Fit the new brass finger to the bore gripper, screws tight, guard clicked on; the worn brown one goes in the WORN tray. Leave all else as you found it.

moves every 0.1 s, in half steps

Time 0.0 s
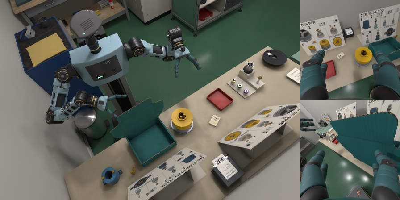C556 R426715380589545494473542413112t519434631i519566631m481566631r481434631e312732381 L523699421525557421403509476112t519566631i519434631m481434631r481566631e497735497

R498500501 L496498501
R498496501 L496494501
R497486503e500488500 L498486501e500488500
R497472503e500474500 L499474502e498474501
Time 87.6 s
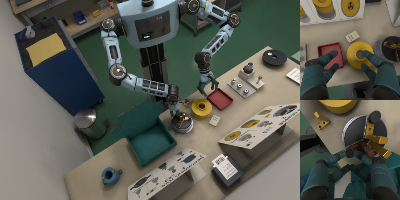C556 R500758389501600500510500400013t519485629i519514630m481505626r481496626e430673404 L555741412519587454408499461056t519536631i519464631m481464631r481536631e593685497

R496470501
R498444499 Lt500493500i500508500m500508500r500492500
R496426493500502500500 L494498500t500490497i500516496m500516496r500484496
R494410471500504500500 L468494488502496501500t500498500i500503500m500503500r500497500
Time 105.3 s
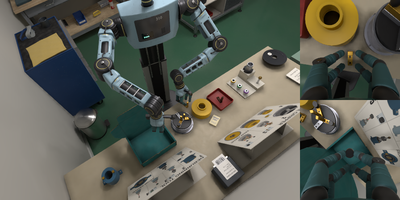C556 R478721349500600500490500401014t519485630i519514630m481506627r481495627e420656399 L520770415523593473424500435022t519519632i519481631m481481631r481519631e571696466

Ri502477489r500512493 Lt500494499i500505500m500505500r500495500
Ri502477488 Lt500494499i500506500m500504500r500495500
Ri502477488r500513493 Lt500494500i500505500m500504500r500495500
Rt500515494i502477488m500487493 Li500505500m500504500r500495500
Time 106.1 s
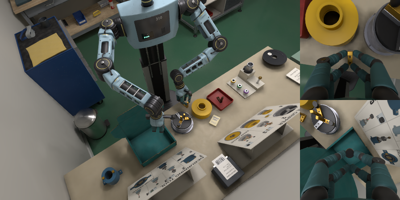C556 R478721349500600500490500401014t519485630i519515630m481506627r481495627e420656399 L520770415523593473424500435011t519514631i519487632m481490631r481508631e571696466

Ri502477489m500488494 Lm500504500r500496500
Ri503477489 Lm500505500
Rt500514494i503477489r500512493 Lt500496498i500507497m500505497r500494497
Ri503477489 Lt500481490i500529483m500527483r500472482
Ri503477489 Lt499469480i500544464m500541463r500458461
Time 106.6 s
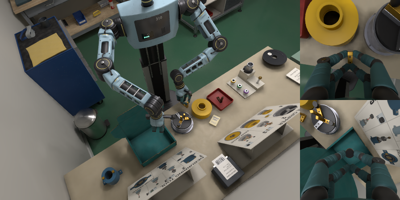C556 R478721349500600500490500401014t519485630i519515630m481506627r481495627e420656399 L520770415523593473424500435006t519511630i519489630m481494630r481504630e571696466

Ri503477488 Lt499465474i500547454m500545453r500455450
Ri503477488m500487493r500513493 Lt500466476r500456451
Ri503477488 Lt501467477
Ri503477488
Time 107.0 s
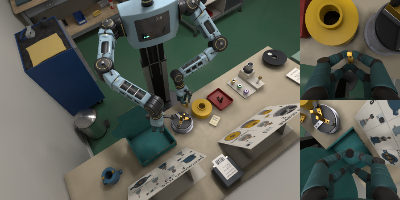C556 R478721349500600500490500401014t519485630i519515630m481506627r481495627e420656399 L520770415523593473424500435004t519510629i519490630m481495630r481503630e571696466

Ri503477488
Ri503477488
Ri503477488
Rt499515494i503477488
Ri503477488 L501488502503500497500
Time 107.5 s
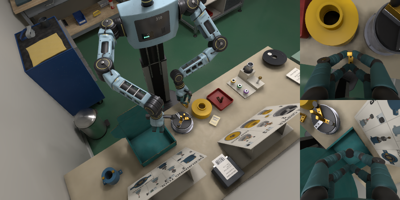C556 R478721349500600500490500401014t518485630i519515630m481506627r481495627e420656399 L520770415523593473424500435004t519510629i519490630m481495630r481503630e571696466

Ri503477488 L501474502509500495500
Ri503477488 L500444500
Ri503477488 L498418501506500498500
Rt501514494i503477488 L498392499
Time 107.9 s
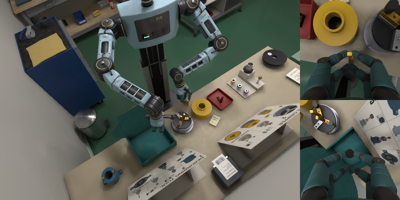C556 R478721349500600500490500401014t518485630i519515630m481506627r481495627e420656399 L521762415525594476424504435004t519510629i519490630m481495630r481503630e572694464

Ri503477488r500512493 L494382493502502499500e515458471
Ri503477488 L486396464501508498500e499448451
Ri503477488r500513493 L473424433501516498500e477452438
Rt500515494i503477488 L460458405502520499500
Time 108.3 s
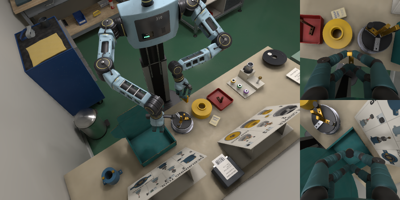C556 R478721350500600500490500401014t519485630i519515630m481506627r481495627e420655399 L519745409524594476421505438004t520510629i519490630m481495630r481503630e573686457

Ri503477488 L453486395500520500500
Ri503477488 L451504403500514500500
Ri503477488 L451514420498510501500
Ri503477488 L462522442t499468478i500547453
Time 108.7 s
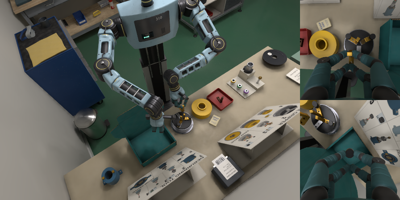C556 R478721349500600500490500401014t518485630i519515630m481506627r481495627e420655399 L510744392522594475416506446004t520510629i519490630m481495630r481503630e561684448

Rt500514494i503477488 L476528457
Ri503477488 L489524474
Ri503477488
Ri503477488
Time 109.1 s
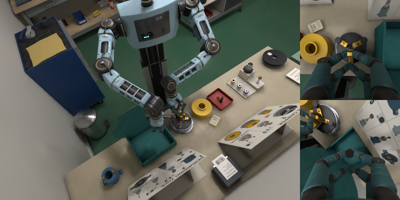C556 R478721349500600500490500401014t518485630i519515630m481506627r481495627e420655399 L507748386522594475415506447004t519510629i519490630m481495630r481503630e555684445

Rt500515494i503477488
Ri503477488 L501500504
Ri503477488
Ri503477488
Ri503477488
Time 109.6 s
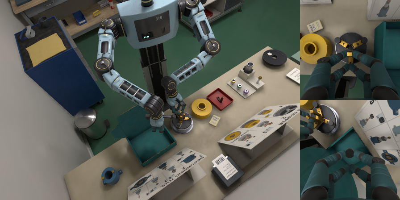C556 R478721349500600500490500401014t518485630i519515630m481506627r481495627e420655399 L507749386522594474415505447004t519510629i519490630m481495630r481503630e556685446

Rt500514494i503477488
Ri503477488r500512493
Ri503477488
Rt500515494i503477488r500513493
Ri503477488
Ri503477488
Ri503477488 L499500502499498498500
Ri504477488 L499500502501496498500
Rt500514494i504477488 L499502502503496497500
Ri504477488r500512493 L499502502503496497500
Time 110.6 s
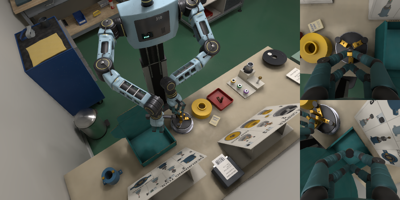C556 R478721349500600500490500401014t518485630i519515630m481506627r481495627e420655399 L507749386523594476416507445004t519510629i519490630m481495630r481503630e554685445

Ri504477488 L501504502503496495500
Rt500515494i504477488r500513493 L501504502
Ri504477488 L501508502501498498500
Ri504477488 L499510502i500547452
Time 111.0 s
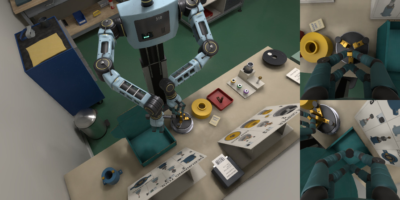C556 R478721349500600500490500401014t518485630i519515630m481506627r481495627e420655399 L507750386526594477418509444004t519510629i519490630m481495630r481503630e552685445

Ri504477488 L499512504
Ri504477488 L501512504
Rt500514494i504477488
Ri504477488
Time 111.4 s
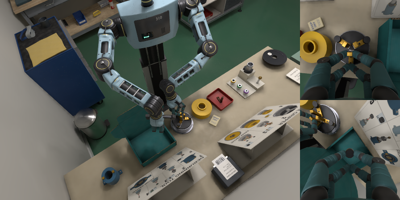C556 R478721349500600500490500401014t518485630i519515630m481506627r481495627e420655399 L507752386526594477418509444004t519510629i519490630m481495630r481503630e552686445

Ri504477488
Ri504477488 L501500502
Rt500515494i504477488
Ri504477488 Lt500472483i500544461m500540463r500459461
Ri504477488 Lt500488494i500522488m500520488r500479487
Ri504477488 Lt500501500i500499500m500499500r500501500
Ri504477488 Lt500503500i500497500m500497500r500503500
Rt500514494i504477488 Lt500504500i500496500m500496500r500504500
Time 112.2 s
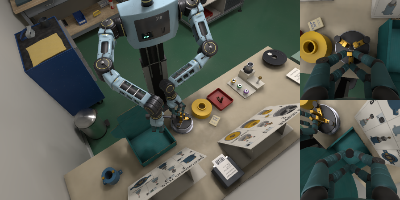C556 R478721349500600500490500401014t518485630i519515630m481506627r481495627e420655399 L507752386526594477418509444010t519513629i519486631m481492630r481507631e552686445

Ri504477489r500512493 Lt500516501i500486500m500483500r500519500
Ri504477489 L501500502t500525502i500476500m500475501r500527501
Ri504477488r500513493 Lt500517501i500481500m500478500r500524500
Rt500515494i504477488 Li500489500m500486500
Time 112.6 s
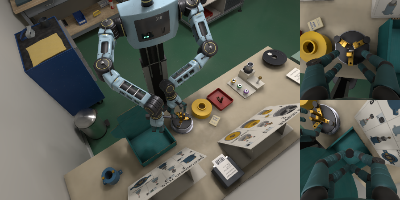C556 R478721349500600500490500401014t518485630i519515630m481506627r481495627e420655399 L507753386526594477418509444052t519534631i519467631m481469631r481531631e552686445

Ri504477488 Lt500501500i500497500
Ri504477488
Ri504477488
Ri504477488 L501496502
Rt500514494i504477488 L497476505
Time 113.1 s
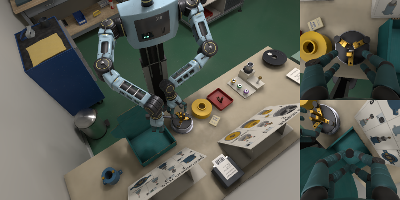C556 R478721349500600500490500401014t518485630i519515630m481506627r481495627e420655399 L507752386526594477418509444053t519535631i519465631m481466631r481535631e552686445

Ri504477489r500512493 L496448509
Ri504477489 L510426520
Ri504477488r500513493 L530416533
Rt500515494i504477488 L560426544504504501500
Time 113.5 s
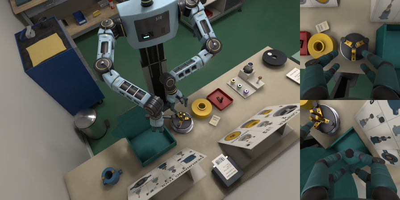C556 R478721349501600500490500401014t518485630i519515630m481506627r481495627e420655399 L509740389525594477417508444053t519535631i519465631m481466631r481535631e557682445

R502498506i504477488 L583444554507510504500
R515506523500496500500i504477488 L592474550512520507500
R533516547500492500500i504477488 L589502538517528510500
R553528573500488500500i504477488 L580522528522534511500
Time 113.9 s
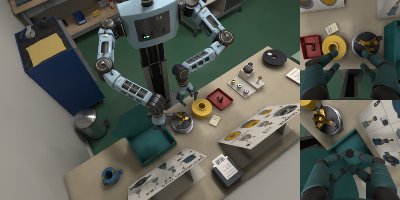C556 R481723354500600500492500400014t518485630i519515630m481506627r481495627e420656399 L524736396518596480411508456053t519535631i519465631m481466631r481535631e573679452

R563534589500486500500t500514494i504477488 L577530523522536513500
R567538596500484500500i504477489r500512493 L574530521522538513500
R568540600500482500500i504477489 L574530521520538513500
R563548601500484500500i504477488r500513493 L572532520520538513500
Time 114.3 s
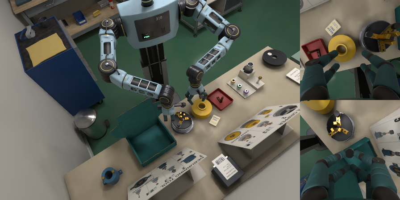C556 R493730370500600499502499400014t518485630i519515630m481506627r481495627e424659400 L536742400508599490403505478053t519535631i519465631m481466631r481535631e582677461

R550558602502484499500t500515494i504477488 L572534520520536513500
R533570599501488498500i504477488 L558544515518528512500
R516580591501490498500i504477488 L539554512512520507500
R506580567501494498500i504477488 L517546508
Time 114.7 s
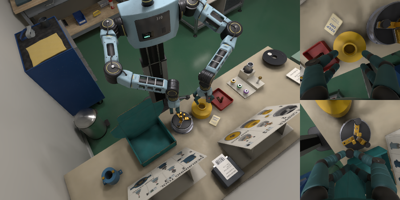C556 R500743386500600500509500400014t518485630i519515630m481506627r481495627e427664401 L546750402500600500400500495053t519535631i519465631m481466631r481535631e586677465

R499574542501496498500i504477488
R497550521t500514494i504477488 L500506500500502500500
Ri504477489r500512493
R499506504i504477489
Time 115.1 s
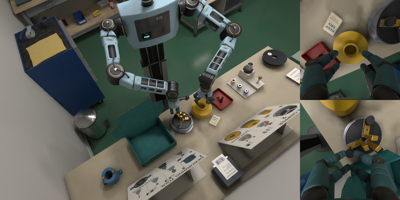C556 R500751390501600500510500401014t518485630i519515630m481506627r481495627e428669402 L547752402500600500400500496053t519535631i519465631m481466631r481535631e585678466

Rt500515494i504477488r500513493 L497498503
Ri504477488
Ri504477488
Ri504477488
Ri504477488
Rt500514494i504477488
Ri504477489r500512493
Ri504477489
Rt500515494i504477488r500513493
Ri504477488
Ri504477488
Ri504477488
R496498501i504477488
Rt500514494i504477489
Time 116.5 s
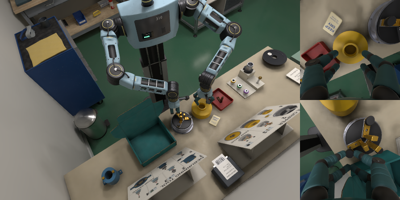C556 R500751390501600500510500401014t518485630i519515630m481506627r481495627e428669402 L546752402500600500400500496053t519535631i519465631m481466631r481535631e585678466

R496498499i504477489r500512493
Ri504477488
Ri504477488r500513493
Rt500515494i504477488
Ri504477488
R499504502i504477488
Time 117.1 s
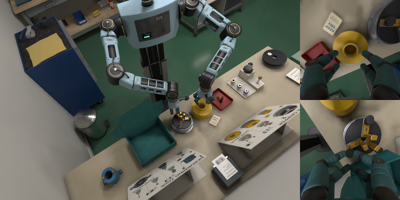C556 R500751389501600500510500401014t518485630i519515630m481506627r481495627e428669402 L546752402500600500400500496053t519535631i519465631m481466631r481535631e585678466

R499514502i504477488
R499522502i504477488
R499520502t500514494i504477489
R498514501i504477489
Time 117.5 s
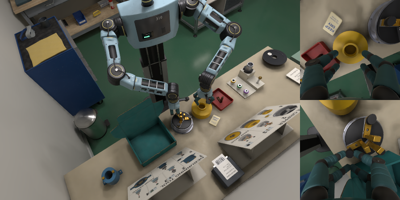C556 R500754389501600500510500401014t518485630i519515630m481506627r481495627e429671403 L546752402500600500400500496053t519535631i519465631m481466631r481535631e585678466

R499510502i504477489
R499508502i504477488
R499508502i504477488
Rt500515494i504477488
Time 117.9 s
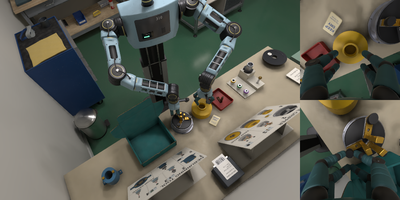C556 R500756389501600500510500401014t518485630i519515630m481506627r481495627e430672403 L546752402500600500400500496053t519535631i519465631m481466631r481535631e585678466

Ri504477488
Ri504477488
Ri504477488
Ri504477489
Rt500514494i504477489
R497500503i504477489r500512493
R496504501i504477489m500488493
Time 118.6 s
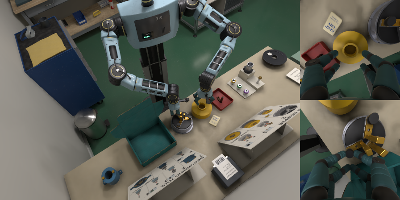C556 R500756389501600500510500401014t518485630i519515630m481506627r481495627e430672403 L546752402500600500400500496053t519535631i519465631m481466631r481535631e585678466

R496506501i504477488r500513493
R498508501t500515494i504477488m500487493
R499508502i504477488
R499508502i504477488
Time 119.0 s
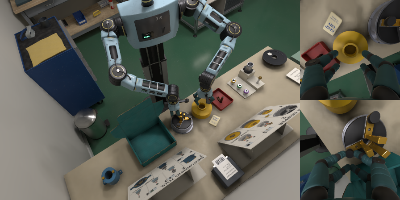C556 R500758389501600500510500401014t518485630i519515630m481506627r481495627e430673404 L546752402500600500400500496053t519535631i519465631m481466631r481535631e585678466

R500508506500518500500i504477488
R499504513500564500500i504477489e504502501
R501502520500610500500i504477489
R504500524500638500500i504477489m500488494
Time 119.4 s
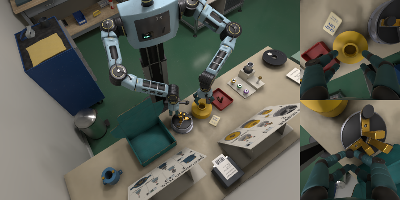C556 R500759391501600500480500402014t518485630i519515630m481506627r481495627e430673404 L546752402500600500400500496053t519535631i519465631m481466631r481535631e585678466

R510500522500646500500t501514494i504477489r500512493
R513500519500650500500i504477489
R519500516498650501500i504477489
R522500511498650501500t500514494i504477488m500487493r500513493
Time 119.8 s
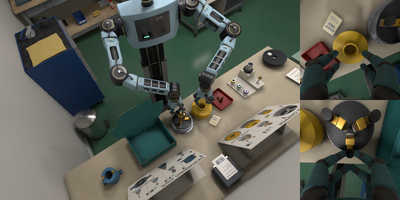C556 R502759394501600499411500454014t518485630i519515630m481506627r481495627e431676405 L546752403500600500400500496053t519535631i519465631m481466631r481535631e585678466

R522500506500650500500i504476488
R523500500499650498500i504476488
R520500497499630498500t500515494i504475487r500514492
R512500497498584501500i504475487m500486492
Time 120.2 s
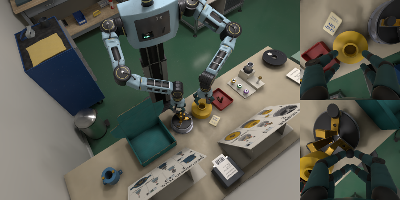C556 R506759394500600499408500539014t518485630i519515630m481506627r481495627e435679407 L546752402500600500400500496053t519535631i519465631m481466631r481535631e585678466

R504500501500538500500i504475487
R501500502i504475487
Rt500514494i504475487m500487493
Ri504475487
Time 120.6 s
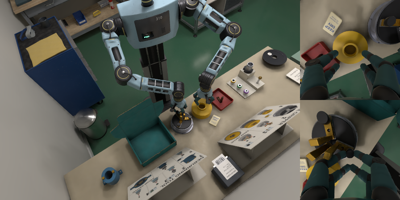C556 R507759394499600499416500554014t518485630i519515630m481506627r481495627e436679408 L546752402500600500400500496053t519535631i519465631m481466631r481535631e585678466

Rt500509497i502485494m500492496r500508496
Rt500502499i500497499m500499499r500501499
R495500503502478499500t500498500i500502500m500502500r500498500
R488500508502432499500t500498500i500502500m500502500r500498500
R481500507502388499500
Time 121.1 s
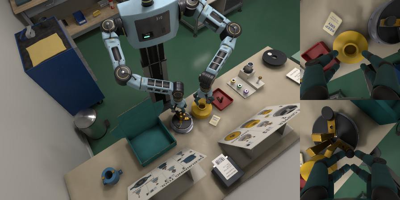C556 R506759394499600500406500534019t518483630i519518631m481508627r481493627e435679407 L546752402500600500400500496053t519535631i519465631m481466631r481535631e585678466

R476498504502362499500
R473498499500354500500
R474498495500352500500t500501500
R477500490500350500500
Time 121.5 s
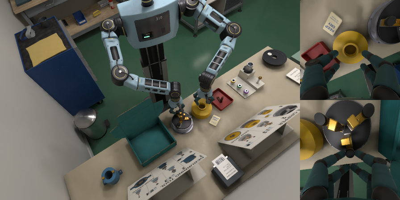C556 R502759394500600500414500450019t518483630i519518631m481508627r481492627e432676405 L546752402500600500400500496053t519535631i519465631m481466631r481535631e585678466

R481498484500350500500
R485498481500350500500
R490498480500352500500t500501500
R493498481501370502500
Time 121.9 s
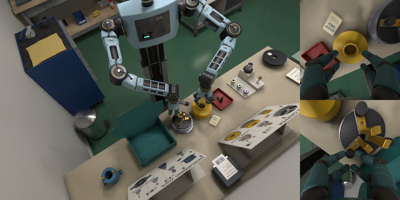C556 R500759391500600500485500401019t518483630i519518631m481508627r481492627e431673404 L546752403500600500400500496053t519535631i519465631m481466631r481535631e585678466

R497498488501416502500
R497498495500460500500
hold
Rt500501499
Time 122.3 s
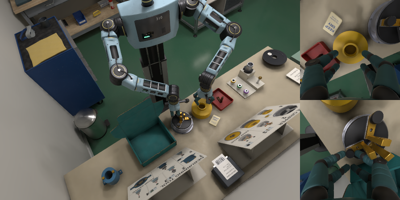C556 R500759389500600500512500401019t518483630i519518631m481508627r481492627e431672404 L546752403500600500400500496053t519535631i519465631m481466631r481535631e585678466

hold
Rt501501500i500496499m500504503r500496503
R498500501500502500500t501512496i500479491m500488495r500512495
R499500504500520500500t501517493i500473487m500480490r500520490
R499498513500564500500t500514494i500478490m500484492r500516492
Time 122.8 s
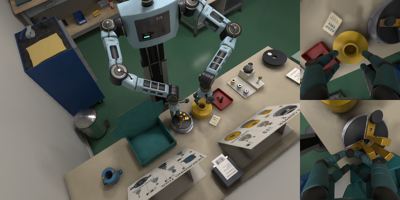C556 R500759389500600500509500400014t519485630i519515630m481506627r481495627e431672404 L546752402500600500400500496053t519535631i519465631m481466631r481535631e585678466

R501498520500610500500t500513495i500481492m500488494r500512494
R504498524500638500500
R510498522500648500500t500515494i500478490m500485492r500515492
R513498519499650498500t500516493i500476488m500483491r500517490
